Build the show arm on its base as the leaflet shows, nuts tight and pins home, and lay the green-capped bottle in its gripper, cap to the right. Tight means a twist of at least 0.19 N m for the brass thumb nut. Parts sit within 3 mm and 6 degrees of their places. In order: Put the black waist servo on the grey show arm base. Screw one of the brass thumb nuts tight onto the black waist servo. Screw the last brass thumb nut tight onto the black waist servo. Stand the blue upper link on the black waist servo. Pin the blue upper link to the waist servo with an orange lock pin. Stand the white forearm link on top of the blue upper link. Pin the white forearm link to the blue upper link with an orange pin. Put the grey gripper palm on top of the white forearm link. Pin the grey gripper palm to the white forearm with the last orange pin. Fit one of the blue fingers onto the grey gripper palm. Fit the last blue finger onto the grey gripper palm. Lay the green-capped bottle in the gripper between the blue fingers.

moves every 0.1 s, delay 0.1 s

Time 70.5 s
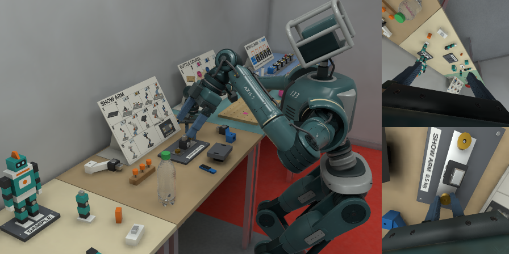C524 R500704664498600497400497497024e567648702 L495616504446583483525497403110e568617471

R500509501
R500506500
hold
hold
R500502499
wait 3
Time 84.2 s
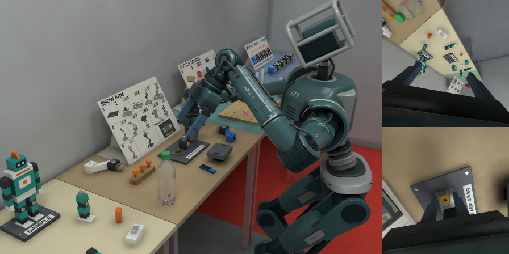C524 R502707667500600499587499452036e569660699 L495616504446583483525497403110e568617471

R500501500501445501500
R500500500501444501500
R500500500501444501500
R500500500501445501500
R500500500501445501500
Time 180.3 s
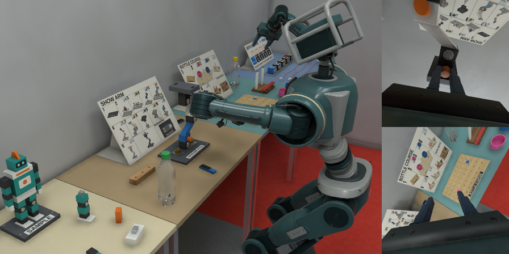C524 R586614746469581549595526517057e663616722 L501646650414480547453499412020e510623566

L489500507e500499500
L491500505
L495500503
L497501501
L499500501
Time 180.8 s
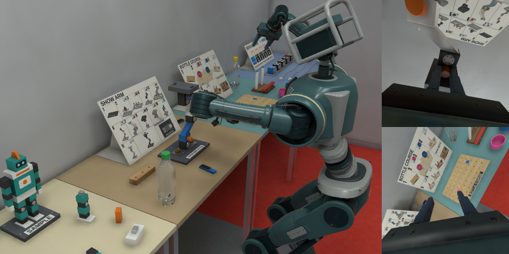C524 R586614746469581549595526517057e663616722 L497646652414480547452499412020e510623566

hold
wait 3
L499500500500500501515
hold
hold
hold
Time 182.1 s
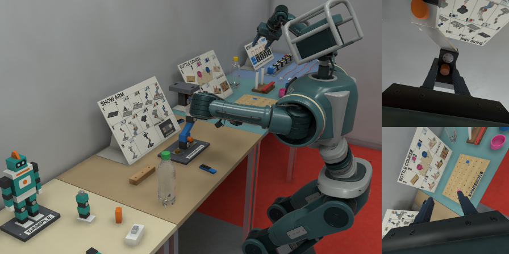C524 R586614746469582549595526517057e663616722 L501647649414481547452499412040e510624566

L510526482486500482500e497501483
L504529483484501477500e497498476
L502531483483501475500e497495473
L502529483482501476500
L502530482482501475500
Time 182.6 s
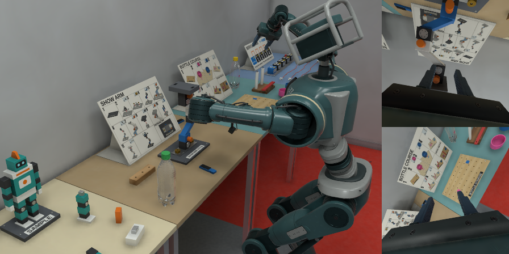C524 R586614746469581549595526517057e663616722 L507663639416527547450494414044e509623553

L503530482482501475500
L504529482483501475500
L505529481483502475500e502495480
L505528480483502475500
L505527480483502475500
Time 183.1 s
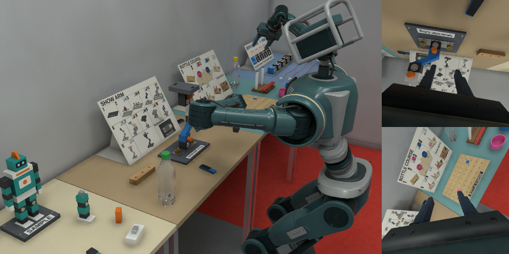C524 R586614746469582549595526517057e663616722 L510677629437570534444490418044e509622544

L505526481483502474500
L506528480483503474500
L507528479484503474500
L507530481485503476500
L506533485487502481500e498512506
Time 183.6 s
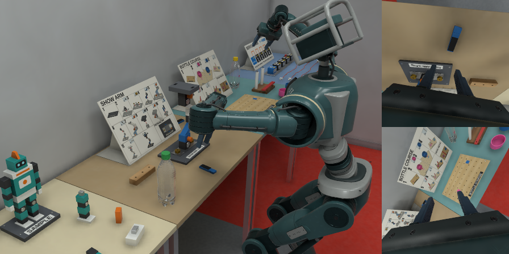C524 R586614746469581549595526517057e663616722 L513691618479597510437494423044e509625538

L504532489491501487500e498513506
Re500500500 L502525495496501494500e499511505
L501516498e499508503
L500507500500500500500e501502501
L499501500e500499500
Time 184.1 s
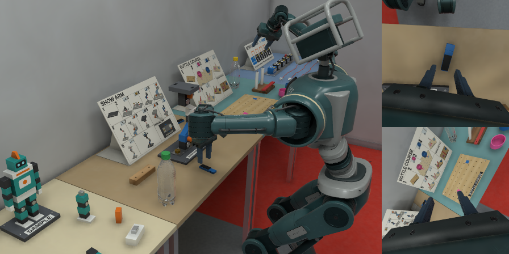C524 R586614746469582549595526517057e663616722 L515705613499600497433497425044e508631541

hold
L500500500
hold
hold
hold
L501509500
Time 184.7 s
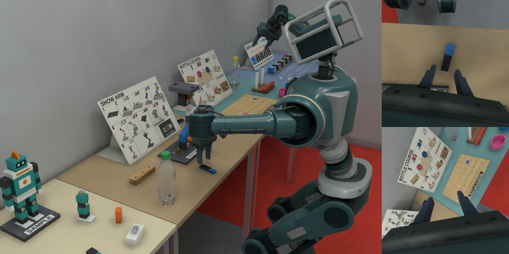C524 R586614746469581549595526517057e663616722 L515706614499600497434497425044e508631541

L501518499
L501521499499500500500
L501517500
L501510500
L500505499
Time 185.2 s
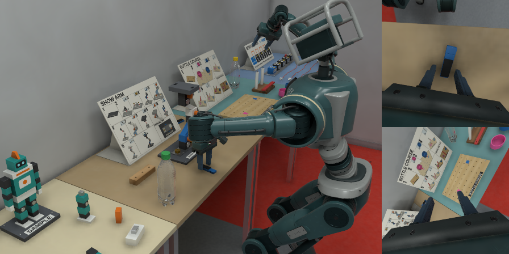C524 R586614746469582549595526517057e663616722 L516713613499600496434497425044e508634543

hold
hold
L499500500500501500460
L500499500500501500460
L500499500500500500460
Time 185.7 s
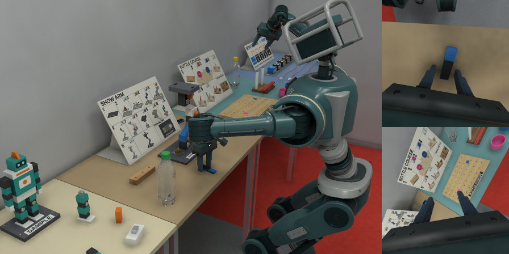C524 R586614746469581549595526517057e663616722 L516714613499600496433497426037e508635542

hold
hold
hold
L500499500
L500492500
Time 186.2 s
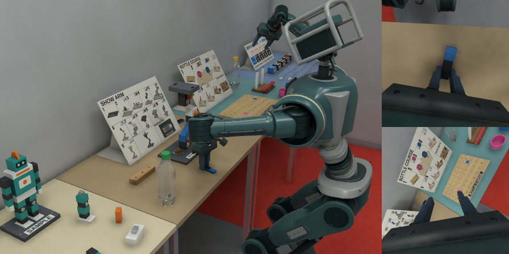C524 R586614746469581549595526517057e663616722 L516714613499600496433497426021e508635542

L500483500
L500482500
L500485500
L500492500
hold
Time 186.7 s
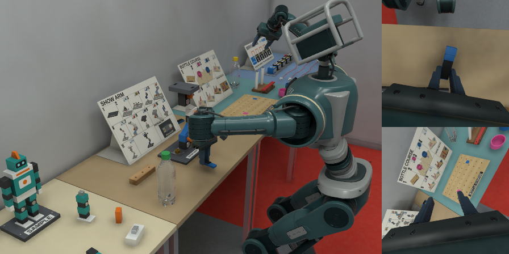C524 R586614746469581549595526517057e663616722 L516707613499600496433497426021e508632541

hold
L498490503502499503500
L495477505505497507500
L492463508508496511500e502478493
L491454510509495514500
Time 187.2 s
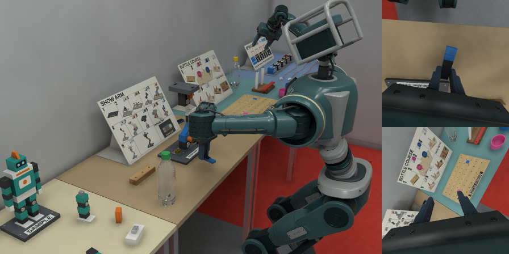C524 R586614746469581549595526517057e663616722 L514700615492600501436496424021e509630540

L489448513510494515500
L489447513510494516500
L489446512510494516500
L489446512511494516500
L488446512511495516500e506476501
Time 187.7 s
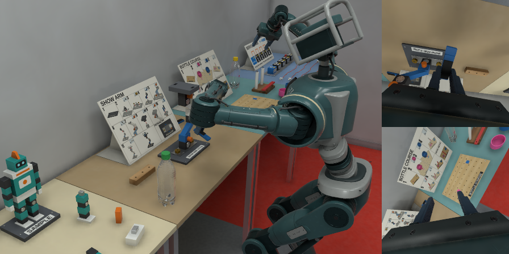C524 R586614746469581549595526517057e663616722 L508670622461590518447494416021e511615537

L488445512510494516500
L489445512510494516500
L490446512510494516500
L489445513511495517500e507478507
L487445516511496519500e507478509
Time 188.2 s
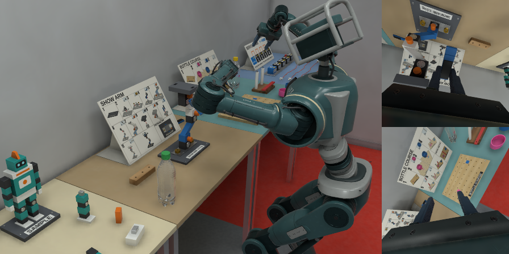C524 R586614746469581549595526517057e663616722 L502644628437572527457496410021e513606539

L485447521512498521500e506483512
L483452527512500523500e504489515
L480460534512503525500e501495518
L478469539512505526500e499501521
L477478542511506525500e497506524
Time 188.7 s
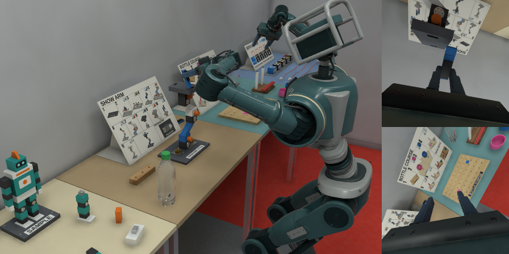C524 R586614746469581549595526517057e663616722 L492619643415534539458499409021e516598546

L478486541510505522500e496511527
L482499534508503515500e496513525
L488511523506501509500
L493517512
L497517505501501502500
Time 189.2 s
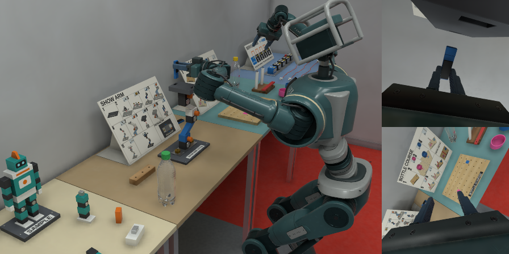C524 R586614746469582549595526517057e663616722 L483616660411502546454499411021e514603559

L499512501
L500506500500500500500
hold
L500501500
hold
hold
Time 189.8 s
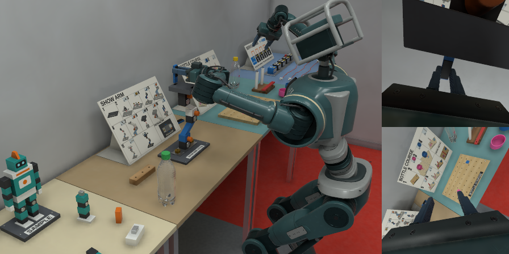C524 R586614746469581549595526517057e663616722 L482620660412501547453499412021e513606560

hold
L500502499
L500505498500500499500
L500508499
L500509500
L500510501
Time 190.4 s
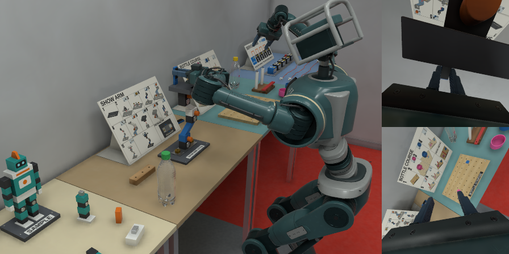C524 R586614746469581549595526517057e663616722 L482623660412502547453500412021e513607560

L500510501
L500507500e500500501
hold
L500501500
L500502501
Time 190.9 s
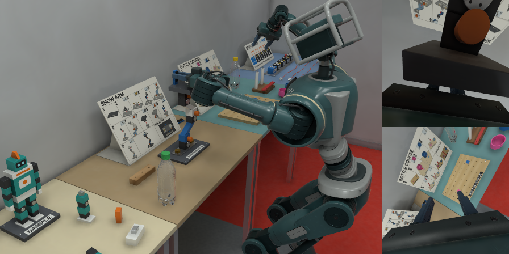C524 R586614746469581549595526517057e663616722 L482626660412501547453499412021e512609561

hold
hold
hold
L500501500500500499515
hold
hold
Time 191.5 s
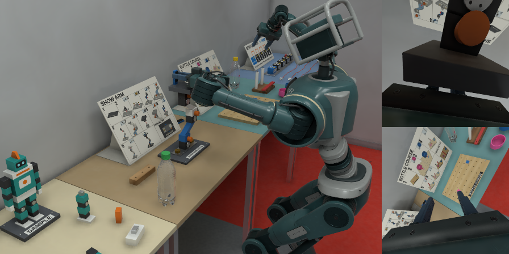C524 R586614746469581549595526517057e663616722 L482626660412502547453500412028e512609561

L500500500
L504500497
L511499493
L518497489
L521493487e501493493
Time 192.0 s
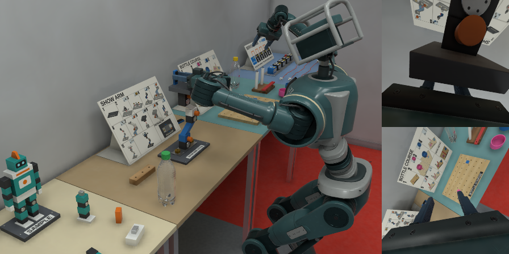C524 R586614746469582549595526517057e663616722 L485626658412502547453500412036e512609559

L518486489e503488494
L511475494e504485493
L506469497e505484494
L502469499e505486495
L500475500e504489496
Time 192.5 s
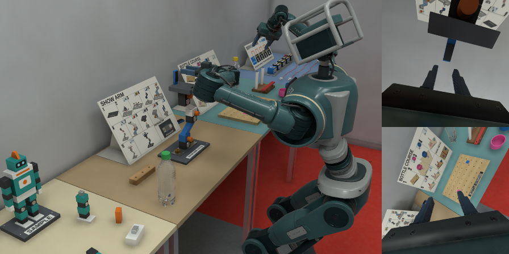C524 R586614746469581549595526517057e663616722 L492615654412502547453500412036e514601556

L500483500e503492497
L500490500
hold
hold
hold
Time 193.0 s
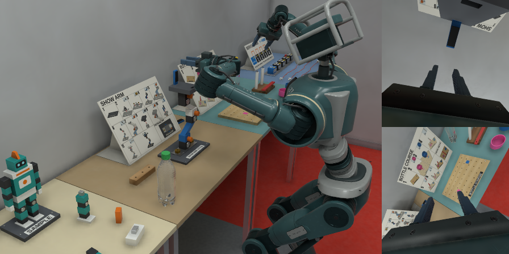C524 R586614746469581549595526517057e663616722 L492608654412502547453500412036e515599556

hold
B501500501
B504504507
B509511520
B515520535
B521527547
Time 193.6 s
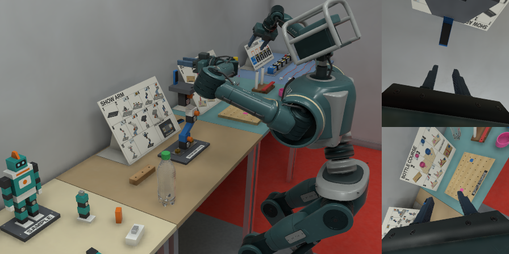C524 R577614744467581548594526521057e657616722 L487608648410502543457500410036e514599552

B525531554
B527534559
B527534560
B525532556
B521527548
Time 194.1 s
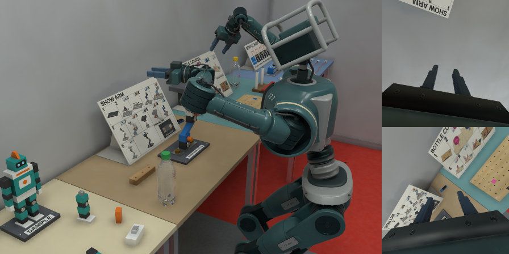C524 R527614721458582540588526540057e612616717 L458609609403502524476500403036e505599522

B516521537
B511513524
B505505511
hold
hold
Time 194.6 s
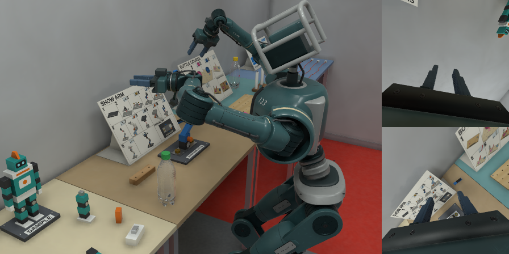C524 R505614707454582536584526548057e585616710 L448608589401502514486500401036e503599504

hold
hold
hold
hold
R498510503497503499486 L502501488502499497500
R495522507494507499500 L504503475504497493500
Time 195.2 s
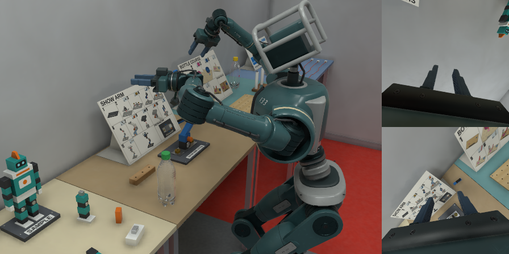C524 R506614707454581536584526548057e586616710 L448608589401502514486500401036e503599504

R492535512491512498500 L505503460506495488500e510502468
R490543516488515497500 L506504450508494485500e516502459
R489548517487517497500 L507504444509493484500e520504454
R488548517487518497500 L508505443509493483500e522508456
R488548518487518496500 L508505443508492483500e524508459
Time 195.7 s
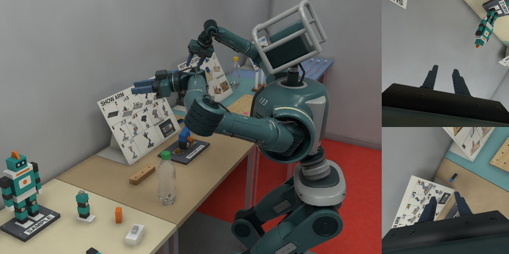C524 R501633714465589529593529523043e585621711 L451610567403522507496514401036e509601486

R488549518488518496500 L508505443508491484500
R488549517489518496500 L508505443508491484500
R488550517489518495500 L508505442508490484500
R488549517490518495500 L509504443508489484500
R488549518491519494500 L510504443507489484500e526509476
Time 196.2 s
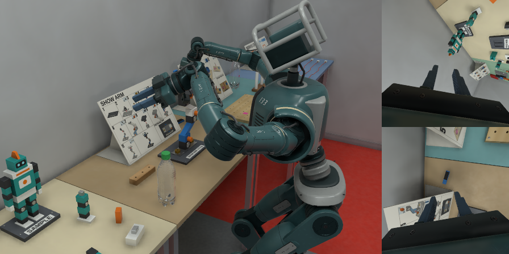C524 R495659723481597518596522485043e579624710 L456613537413549498517527405036e522607466

R489548518491519494500 L510504443506488485500
R489548516492519494500 L510504443506488486500
R488547516493518494500 L510503444506487486500
R488546514494516494500 L511503444506487486500
R491542511495512495500 L509503451505489487500
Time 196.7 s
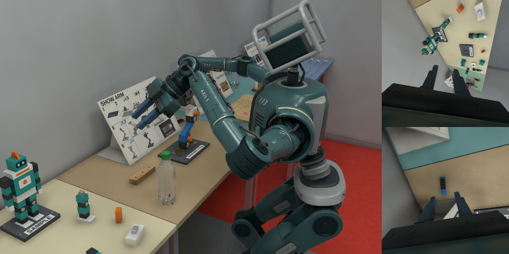C524 R489688733498600504585504448043e559632704 L462615504433573488547530417036e536614454

R495538507497508497500 L507502459503490489500
R497528503499504499500 L505502471502493492500
R499520501 L504501482501495495500
R500510500 L502501491
R500504501
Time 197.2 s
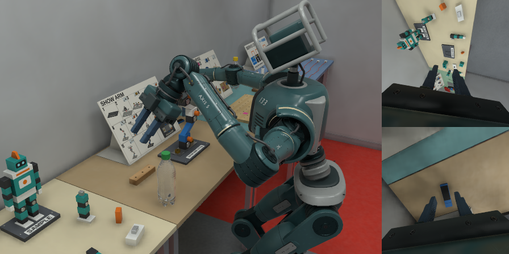C524 R487703735502600500579498439043e552638700 L465616488447583485562526426036e538616453

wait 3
R500500500
hold
hold
R500509500500501500500
R501517501
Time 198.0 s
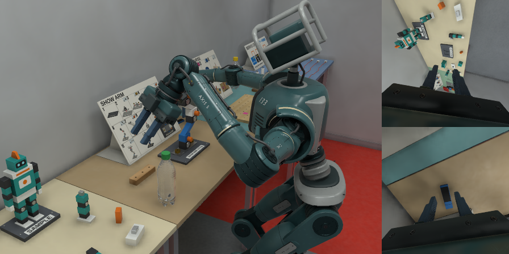C524 R487705735502600500579499439043e551639699 L465616487447583484562525426036e538616453

R501520501
R501517501
R501510500
R500504500
hold
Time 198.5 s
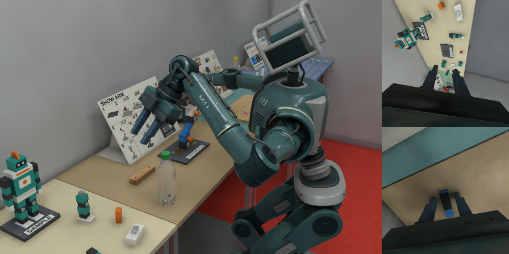C524 R488713735502600500579499438043e550642698 L465616487447583484562525426036e538616453

hold
hold
R500500500499500500460
R500500500499500500460
R500501500500500500460
R500500500500500500467
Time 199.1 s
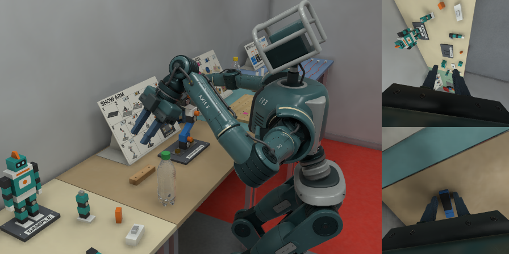C524 R488713736502600499579498438028e550643698 L465616487447583484562525426036e538616453

R500500500
hold
R500495500
R500486500
R500481500
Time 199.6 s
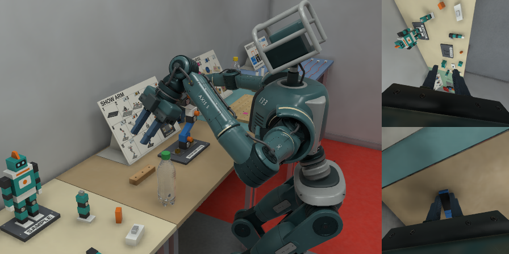C524 R488712735502600499579498438021e550642698 L465616487447583484562525426036e538616453

R501483500
R501489501
hold
R500499500
hold
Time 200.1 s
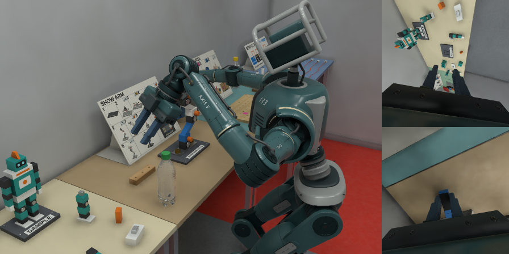C524 R488705736502600499579498438021e552639699 L465616487447583484562525426036e538616453

hold
R506494496e511492508
R512487492
R521479488
R526475485
R525476485
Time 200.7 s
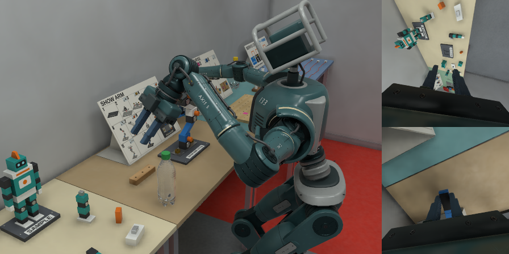C524 R494699732502600500579499438021e560635705 L465616487447583484562525426036e538616453

R521479487
R515485491
R510490495
hold
R501498499
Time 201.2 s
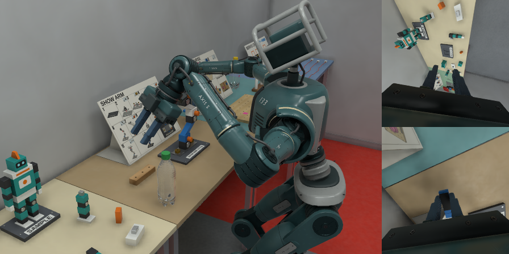C524 R503691727502600500579498438021e574631709 L465616487447583484562525426036e538616453

hold
R500500500
hold
hold
hold
R500500501
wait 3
R500499500 L500498500e503496499
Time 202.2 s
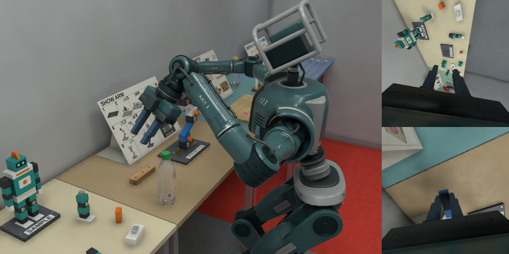C524 R503690727502600499579498438021e574631709 L465616487447583484562525426036e538616453

R500495500e500494500 L500495500e502493499
R500490500e500488500 L500489500e501489500
R500484500e500484500 L500485500e500485500
R500479500e500481500 L500479500e500480500
R501475500e501477500 L500474500e499476501
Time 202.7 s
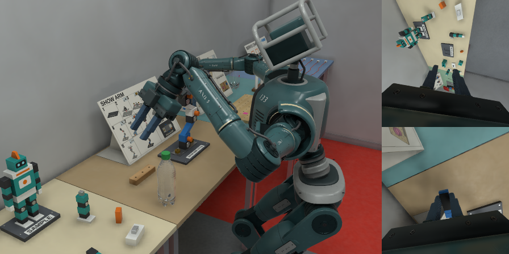C524 R503685727502600499579498438021e574624709 L465610487447583484562525426036e539609453

R501476500e500478500 L500475500e499478501
R500478500e500481500 L500478500e499480500
R499478500e500480500 L500479500e500479500
R500480500e500479500 L500480500e500479500
R500479500e500479500 L500479500e500480500
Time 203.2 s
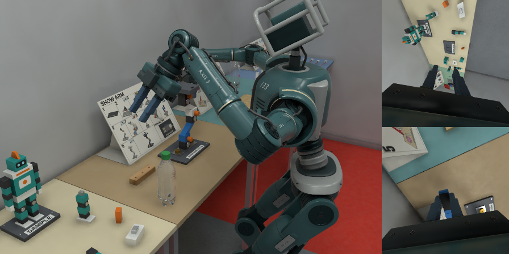C524 R503674727502600500579498438021e575616709 L465599487447583484562525426036e538600453

R500480500e500480500 L500480500e500481500
R500481500e500481500 L500481500e500481500
R500481500e500481500 L500482500e500481500
R500481500e500481500 L500482500e500481499
R500480500e500479500 L500481500e501480499
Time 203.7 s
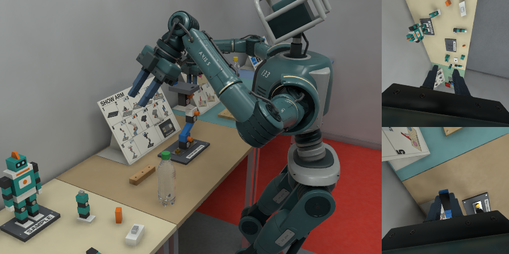C524 R503662727502600499579498438021e575603710 L465588487447583484562525426036e538587453

R500480500e500478500 L500479500e500478500
R500478500e500478500 L500477500e500478500
R500478500e500478500 L500477500e500478500
R500478500e500478500 L500478500e500479500
R500480500e500479500 L500480500e501480500
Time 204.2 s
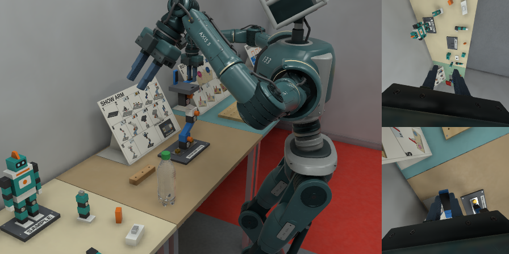C524 R503652727502600499579498438021e575593710 L465577487447583484562525426036e538578453

R500483500e500483500 L500483500e501483500
R500485500e500485500 L500485500e500485500
R500485500e500485500 L500485500e500485499
R500486500e499482500 L500487500e502484498
R500490500e499486500 L500491500e502487498
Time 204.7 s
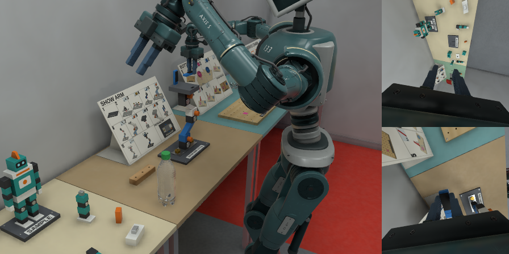C524 R503643727502600499579498438021e575584709 L465568487447583484562525426036e538568453

Re500494499 L500496500
hold
hold
hold
hold
